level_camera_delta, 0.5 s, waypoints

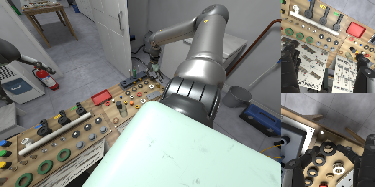R 96 585 630, 0 100 0, 92 0 -39, 36, tips 0 -27 145, 23 90 140, 0 26 147, -23 90 140. L -388 258 250, 0 100 0, 54 0 84, 126, tips 0 76 145, 23 -74 147, 0 -74 147, -23 -74 147. Camera 621, 0 79 62, 100 0 0

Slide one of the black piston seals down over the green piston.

R500491500500500500484t500504499i500503498m500494499r500503498 L500500500500500500500
